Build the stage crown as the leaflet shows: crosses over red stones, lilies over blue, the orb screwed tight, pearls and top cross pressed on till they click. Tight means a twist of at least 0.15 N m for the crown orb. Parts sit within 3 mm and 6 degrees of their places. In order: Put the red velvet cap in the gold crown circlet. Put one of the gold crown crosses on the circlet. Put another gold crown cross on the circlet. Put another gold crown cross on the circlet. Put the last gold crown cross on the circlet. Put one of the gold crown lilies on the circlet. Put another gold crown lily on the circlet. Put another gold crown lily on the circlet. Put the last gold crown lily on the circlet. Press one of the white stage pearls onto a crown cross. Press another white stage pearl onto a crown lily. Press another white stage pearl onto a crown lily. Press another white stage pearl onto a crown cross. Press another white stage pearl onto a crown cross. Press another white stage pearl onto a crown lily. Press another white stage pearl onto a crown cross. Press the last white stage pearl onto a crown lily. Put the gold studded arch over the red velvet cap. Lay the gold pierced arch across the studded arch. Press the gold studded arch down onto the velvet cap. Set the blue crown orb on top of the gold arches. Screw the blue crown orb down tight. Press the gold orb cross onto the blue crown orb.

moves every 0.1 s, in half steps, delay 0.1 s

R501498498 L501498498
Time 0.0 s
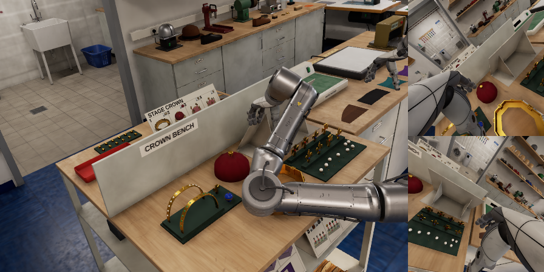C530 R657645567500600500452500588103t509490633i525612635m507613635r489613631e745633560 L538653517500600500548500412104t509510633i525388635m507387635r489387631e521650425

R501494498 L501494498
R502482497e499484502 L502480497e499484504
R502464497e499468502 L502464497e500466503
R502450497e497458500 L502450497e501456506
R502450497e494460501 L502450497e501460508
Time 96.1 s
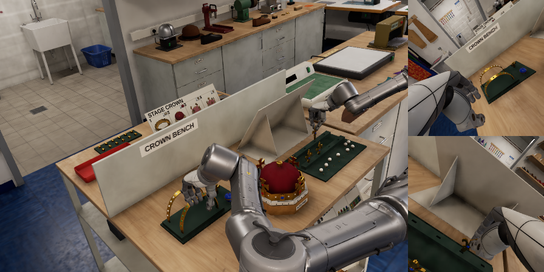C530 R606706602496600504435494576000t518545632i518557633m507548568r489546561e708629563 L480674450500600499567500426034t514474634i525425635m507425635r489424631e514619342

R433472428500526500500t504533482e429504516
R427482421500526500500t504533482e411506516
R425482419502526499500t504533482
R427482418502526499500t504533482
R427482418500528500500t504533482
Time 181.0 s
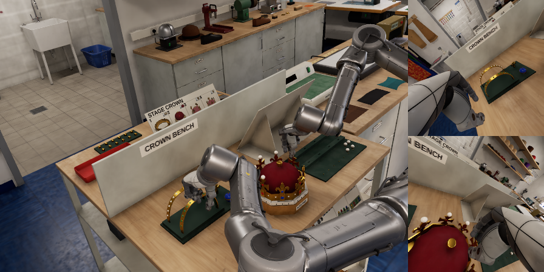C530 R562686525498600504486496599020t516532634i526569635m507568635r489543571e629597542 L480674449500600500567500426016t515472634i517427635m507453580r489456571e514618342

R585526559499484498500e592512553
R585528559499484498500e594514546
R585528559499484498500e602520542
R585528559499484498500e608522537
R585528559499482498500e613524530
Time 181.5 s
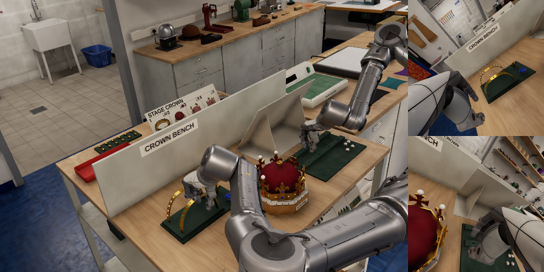C530 R584694541499600502470498595020t516532634i526569635m507568635r489543571e656601557 L480674449500600500567500426016t515472634i517427635m507453580r489456571e514618342

R585526559500482500500e616524522
R585528559500484500500e617522513
R585528559500484500500e613522503
R585528559499482498500e617520495
R585528559497482500500e615518486
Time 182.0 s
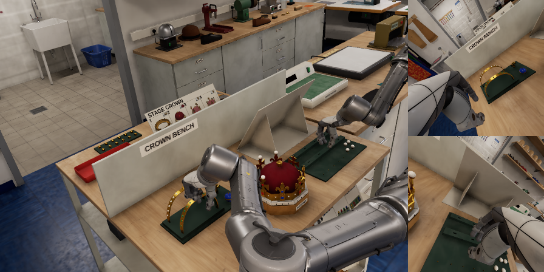C530 R607702558499600502455498589020t516532634i526569635m507568635r489543571e688607562 L480674449500600500567500426016t515472634i517427635m507453580r489456571e514618342

R585528559498484501500e609516480
R585526559500484500500e605522476
R585526559500484500500e600524470
R585528559498484501500e582516467
R573538551498484501500
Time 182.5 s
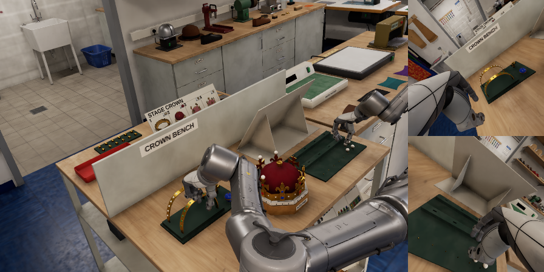C530 R629710575500600501441499580020t516532634i526569635m507568635r489543571e718612556 L480674449500600500567500426016t515472634i517427635m507453580r489456571e514618342

R555550537500486500500
R532552522500492500500
R513544510500496500500
R504526502
R502508499
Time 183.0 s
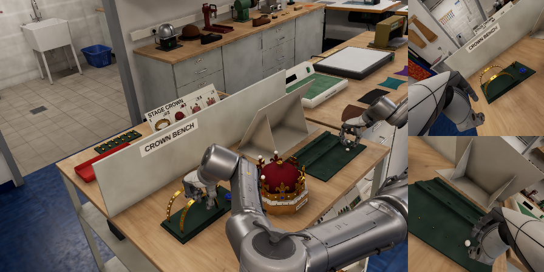C530 R639722582500600500433500574020t516532634i526569635m507568635r489543571e726617554 L480674450500600500567500426016t515472634i517427635m507453580r489456571e514619342

hold
hold
hold
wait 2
R497500497
hold
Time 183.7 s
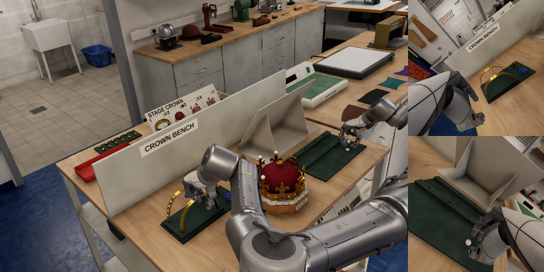C530 R639723582500600500433500575020t516532634i526569635m507568635r489543571e726618554 L480674450500600500567500426016t515472634i517427635m507453580r489456571e514619342

R500498497
hold
hold
R497510500
R493522501
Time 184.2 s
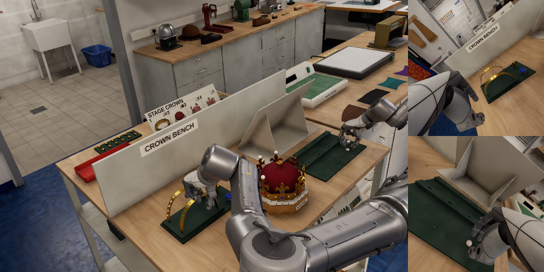C530 R639723582500600500433500575020t516532634i526569635m507568635r489543571e726618554 L480674449500600500567500426016t515472634i517427635m507453580r489456571e514618342

R494524500
R499518498
R502508499
hold
R503498497
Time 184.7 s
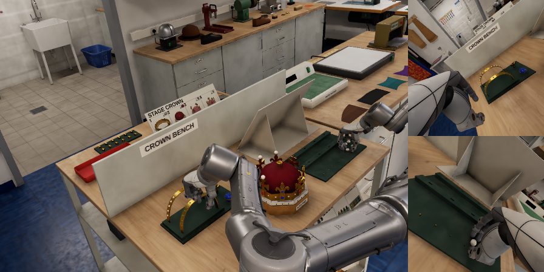C530 R638728582500600500433500575020t516532634i526569635m507568635r489543571e723622556 L480674450500600500567500426016t515472634i517427635m507453580r489456571e514618342

Ri500498500m500499500
Rt501503500i500495500m500496500
Ri500495500m500496500
Rt500503500i500495500m500495500
Rt500503501i500495500m500495500
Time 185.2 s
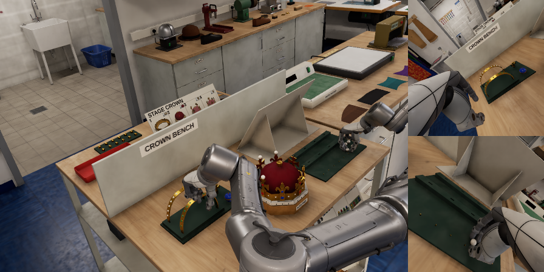C530 R638728582500600500433500575013t516535634i526564635m507565635r489543571e724622556 L480674449500600500567500426016t515472634i517427635m507453580r489456571e514618342

Ri500495500m500495500
Rt500499500i500498500m500495500
Ri500500499m500495500
Rt501509498i499496499m500499499
Rt502515496i499494498m500498498r500500497
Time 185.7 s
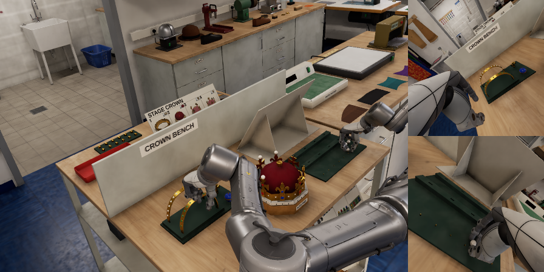C530 R638728582500600500433500575009t516534635i526560635m507558636r489543571e724622556 L480674449500600500567500426016t515472634i517427635m507453580r489456571e514618342

Rt501511498i499496499m500499499
Rt501510497i498494498m499496498r500500497
Rt501511497i498493498r500500497
Rt501512496i498492497m500495497r500500497
Rt501512497r500500497
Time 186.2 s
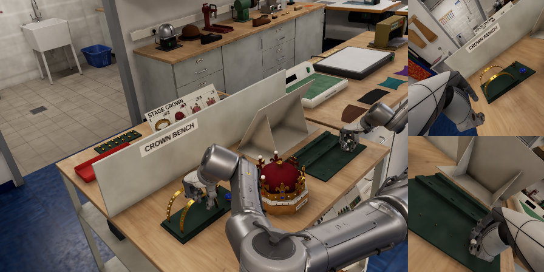C530 R638728582500600500433500575006t516538634i526561636m506559635r489543566e724622556 L480674449500600500567500426016t515472634i517427635m507453580r489456571e514618342

R502496499t501512496m500496498r500501497
R499474498500502500500t501513496r500501497
R491452492500504500500t501513496r500501497e499470496
R467444473500514500500t501513496i498491497r500501498e478470505
R441446459501522502500t501514496e450480519
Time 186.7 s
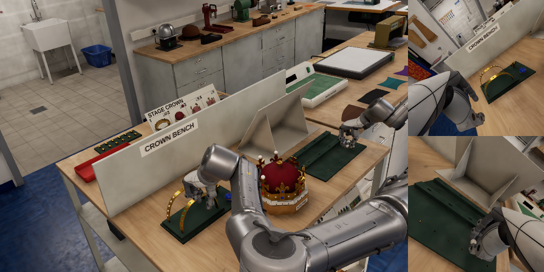C530 R636721581500600500436500577005t516538634i526560636m507559634r489545562e724619555 L480674450500600500567500426016t515472634i517427635m507453580r489456571e514618342

R423454447503526500500t501515495i498490496m500495498r500502499
R415460441502528499500t501516495
R414464439500528500500t501515495
R414462439501528502500t501515495e384490528
R415462438503528500500t501515495e367484519
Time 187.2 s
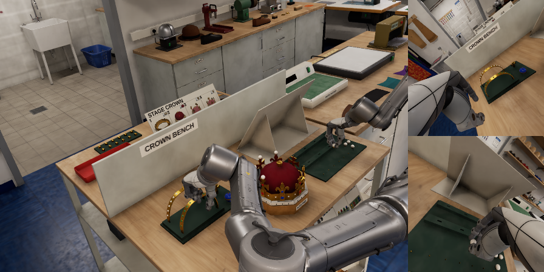C530 R615710566499600501457499590005t516538634i526560636m507559635r489547560e705616562 L480674450500600500567500426016t515472634i517427635m507453580r489456571e514619342

R414460437503526500500t501515495e364484511
R413462438503526500500t501515495e364484501
R414462439502528499500t501515495e363482491
R415462441502528499500t501515495e368482481
R415462441501528502500t501515495e372480470
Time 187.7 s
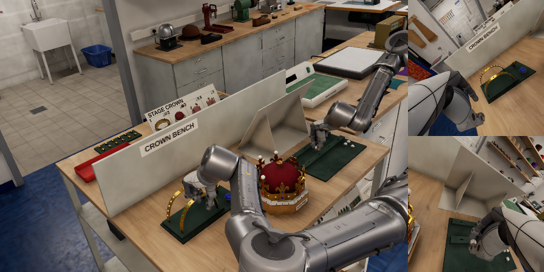C530 R591700550499600503482497598005t516538634i526560635m507559635r489547560e671611563 L480674449500600500567500426016t515472634i517427635m507453580r489456571e514618342

R417462440501528502500t501515495e377482461
R417462440503526500500t501515495e382484454
R423464444503524500500t501515495e396488452
R434470454501522502500t501515495e414492455
R462492474501514502500t501515495
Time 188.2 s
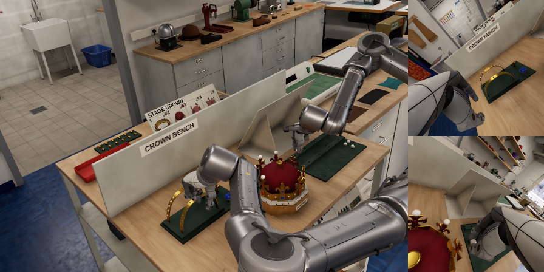C530 R569690534499600505507495600005t516538634i526560635m507559635r489547560e639606552 L480674449500600500567500426016t515472634i517427635m507453580r489456571e514618342

R489512491500506500500t501515495
R503514500t501515495
Rt501515495
Rt501515495i497490496
Rt500515495
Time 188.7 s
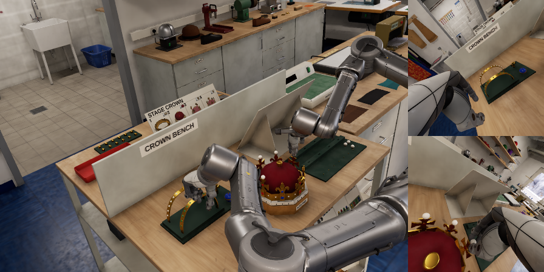C530 R566692532499600505512495599005t516538634i526560635m507559635r489547560e632607548 L480674450500600500567500426016t515472634i517427635m507453580r489456571e514618342

Rt500515495
Rt500515495m499496498
R504498502t500515495
R507498502t500515495
R506498500t500515495
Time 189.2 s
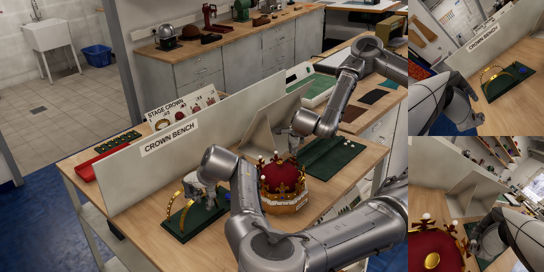C530 R566691532499600505511495599005t516538634i525560636m506558635r489547560e632607548 L480674449500600500567500426016t515472634i517427635m507453580r489456571e514618342

Rt500515495
Rt500515495
Rt500515495
R503500500t500515495
R503502503t500515495i498489496
R501504504t500515495
R504506505t499515495
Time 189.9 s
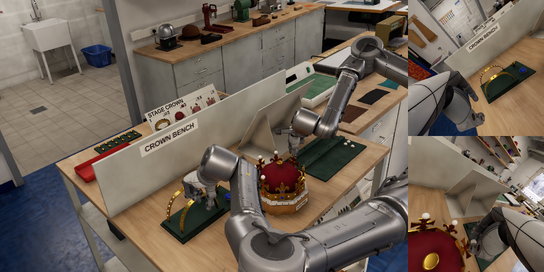C530 R566692533499600505511495599005t516538634i526560636m506558635r489547560e632608549 L480674449500600500567500426016t515472634i517427635m507453580r489456571e514618342

R505504503t499515495
R504502502t499515495
R503502500t499515495
R504504499t499515495
Rt499515495
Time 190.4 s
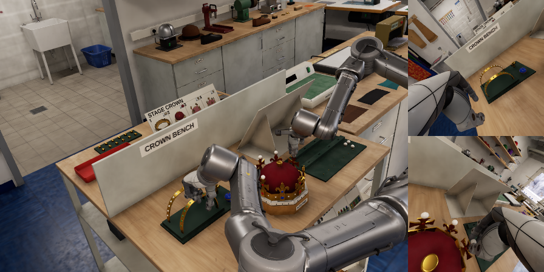C530 R566693533499600505511495599005t516538634i526560636m506558635r489547560e632609549 L480674449500600500567500426016t515472634i517427635m507453580r489456571e514618342

Rt499515495
Rt499515495m500497499
Rt499515495
Rt499515495
R503500500t499515495
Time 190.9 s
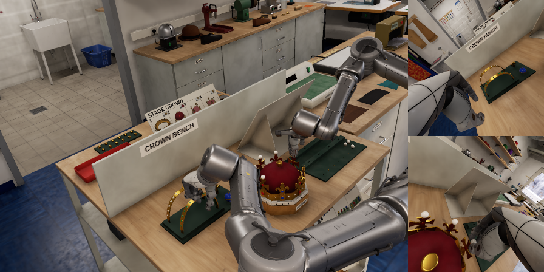C530 R566694533499600505511495599005t516538634i526560636m506559635r489547560e632609549 L480674449500600500567500426016t515472634i517427635m507453580r489456571e514618342

R503504500t499515495
R502506499t499515495
R502506499t498515495
R504504499t498514495
R504504499t498514495
